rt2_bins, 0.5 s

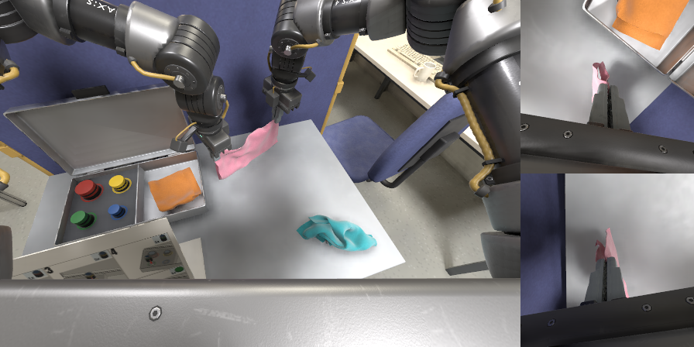R 626 -54 166, 9 7 -99, -76 -64 -12, 2. L 471 126 166, 9 8 -99, 76 64 12, 3. Base. Head 0 56. Camera 121 0 597, 56 0 -83, 0 -100 0

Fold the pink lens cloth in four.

0 128 128 128 128 128 128 255 128 128 128 128 128 128 253 128 128 128 128 128
